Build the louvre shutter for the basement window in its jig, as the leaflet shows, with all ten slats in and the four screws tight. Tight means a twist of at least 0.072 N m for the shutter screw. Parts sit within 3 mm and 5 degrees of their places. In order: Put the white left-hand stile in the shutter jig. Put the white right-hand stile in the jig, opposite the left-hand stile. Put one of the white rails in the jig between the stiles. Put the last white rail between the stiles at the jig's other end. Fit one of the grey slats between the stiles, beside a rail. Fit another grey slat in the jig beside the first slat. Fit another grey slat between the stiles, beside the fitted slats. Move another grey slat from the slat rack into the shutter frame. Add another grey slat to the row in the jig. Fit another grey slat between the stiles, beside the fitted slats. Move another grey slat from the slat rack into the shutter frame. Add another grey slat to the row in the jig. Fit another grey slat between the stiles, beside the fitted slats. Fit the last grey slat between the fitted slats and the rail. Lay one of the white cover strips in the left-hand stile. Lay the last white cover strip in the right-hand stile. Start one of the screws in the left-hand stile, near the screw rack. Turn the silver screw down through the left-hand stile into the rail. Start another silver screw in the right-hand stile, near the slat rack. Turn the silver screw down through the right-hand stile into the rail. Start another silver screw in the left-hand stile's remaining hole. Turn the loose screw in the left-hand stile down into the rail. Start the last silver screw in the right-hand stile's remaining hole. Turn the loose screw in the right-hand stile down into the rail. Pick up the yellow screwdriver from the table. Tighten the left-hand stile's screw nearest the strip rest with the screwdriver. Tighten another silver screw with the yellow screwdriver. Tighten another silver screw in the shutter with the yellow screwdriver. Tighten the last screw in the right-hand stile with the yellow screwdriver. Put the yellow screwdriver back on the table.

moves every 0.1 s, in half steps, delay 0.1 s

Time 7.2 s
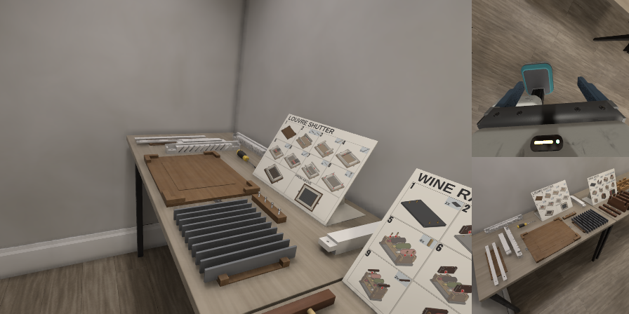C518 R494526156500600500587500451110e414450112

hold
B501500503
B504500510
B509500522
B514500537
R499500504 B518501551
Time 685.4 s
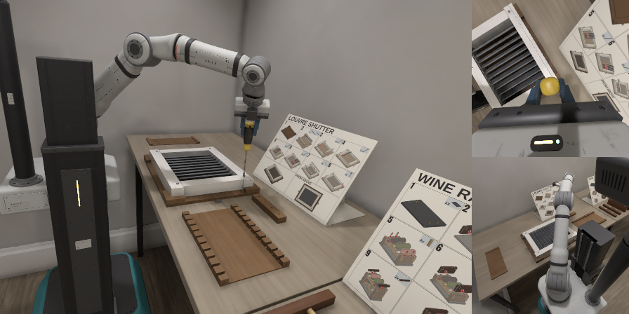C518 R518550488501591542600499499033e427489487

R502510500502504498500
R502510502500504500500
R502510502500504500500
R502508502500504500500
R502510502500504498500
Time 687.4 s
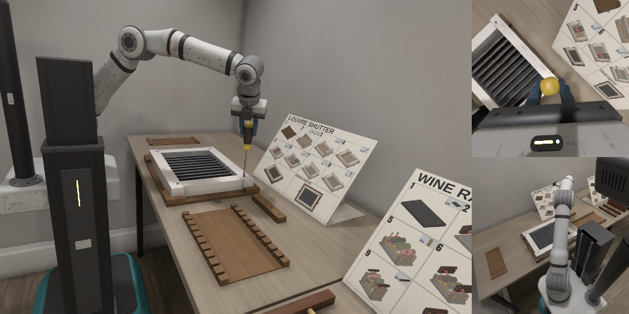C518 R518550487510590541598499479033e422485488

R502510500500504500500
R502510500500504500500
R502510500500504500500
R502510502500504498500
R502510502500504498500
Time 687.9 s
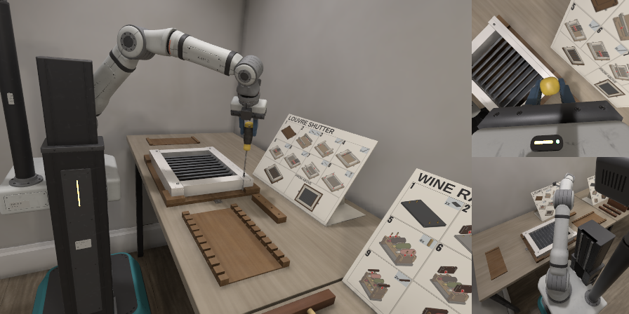C518 R518550487511590541597499476033e422484488

R502510502500504500500
R502508500500504500500
R502510500500504500500
R502510500500504498500
R502508502500506500500
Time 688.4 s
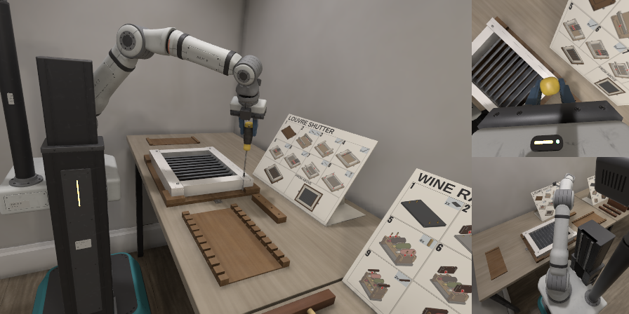C518 R518550487512590541596499473033e421484488

R502508502500508500500
R502510502500510500500
R502510500500510498500
R502508500500510500500
R502510500500510500500
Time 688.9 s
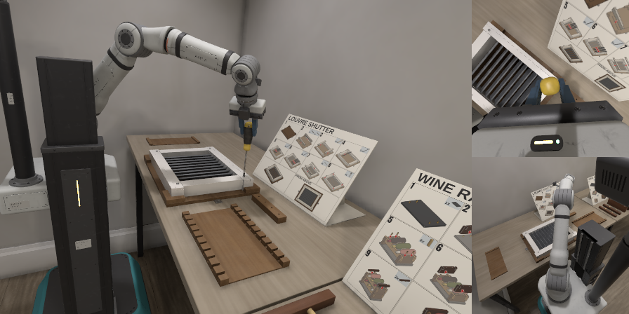C518 R518550487515590540594499467033e420483489

R502510502500510500500
R502510502500510500500
R502510502500510500500
hold
hold
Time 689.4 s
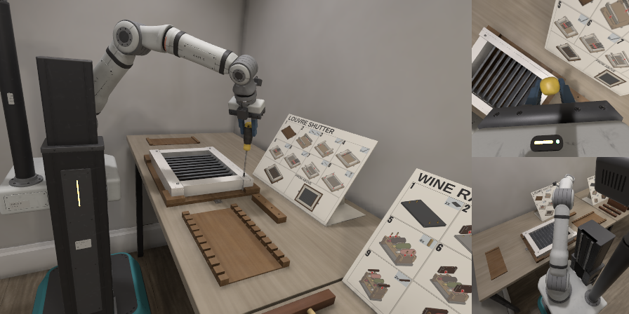C518 R518550487518590539591499459033e418481489

hold
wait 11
R502508500500506500500
R502510500500508500500
R500510500500510500500
R500510502500510500500
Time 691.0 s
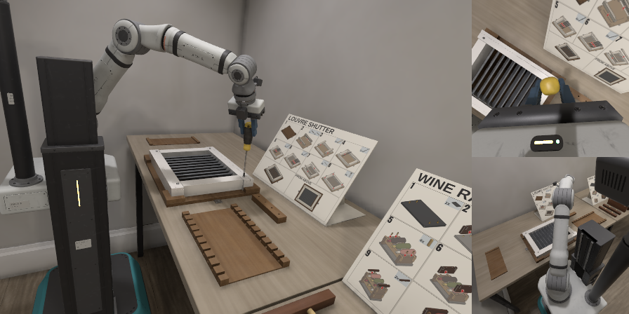C518 R518550487520590538590499456033e418481489

R502510502500512500500
R502510502500510500500
R502510500500510500500
R502510500500510500500
R502510502500512500500
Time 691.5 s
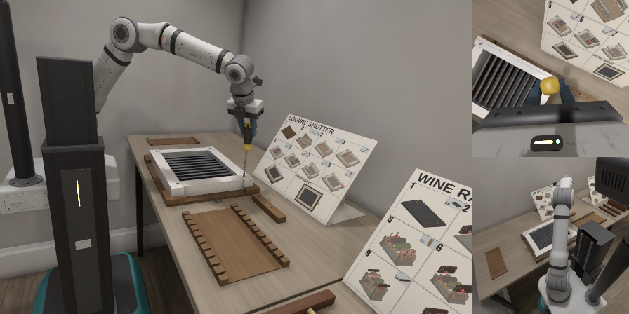C518 R518550487523590537586499448033e416479490

R502508502498512500500
R502510502498510500500
R500510500500508500500
R500510500500506500500
hold
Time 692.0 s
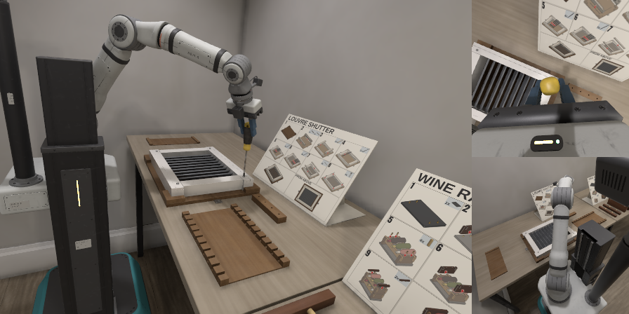C518 R518550487526590535581499441033e414478491

hold
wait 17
R502510500500504500500
R502510500500508500500
R502508502498510500500
R502510502498510500500
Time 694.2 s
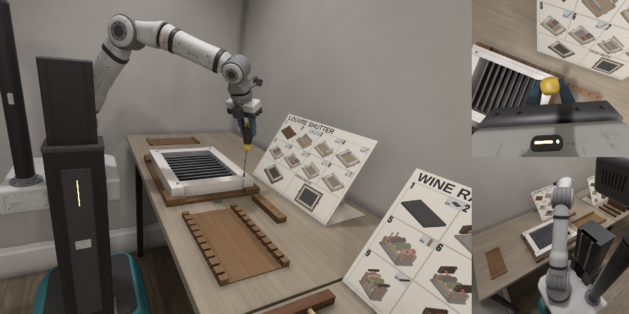C518 R518550487527590534579499439033e414477491

R502510500500510500500
R500510500500510500500
R502510500500512500500
R502510502498512500500
R502510502498510500500
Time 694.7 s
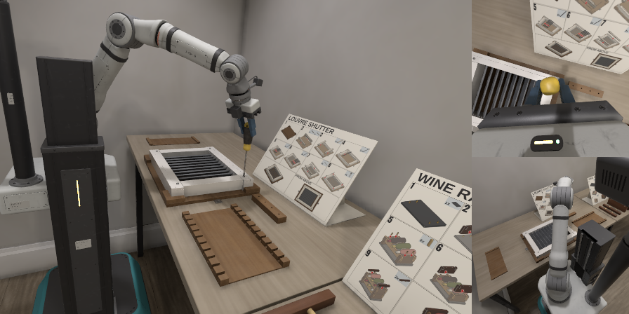C518 R518550487530590531574499432033e412476492

R502510502500510500500
R502510500500512500500
R500508500500512500500
R500510500500510500500
R502510500500510500500
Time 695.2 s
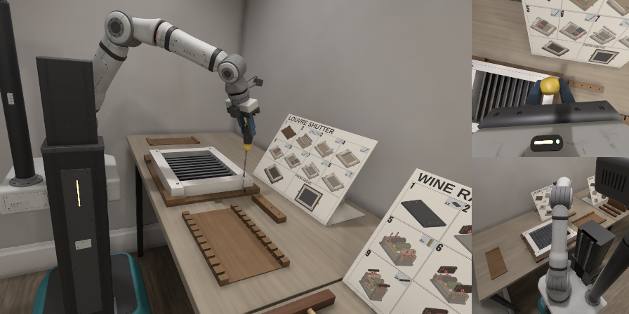C518 R518550487533590528567498426033e411475493

R502510500500510502500
R502510502500510502500
R500510502500510500500
R500510502500512500500
R502510502500512502500
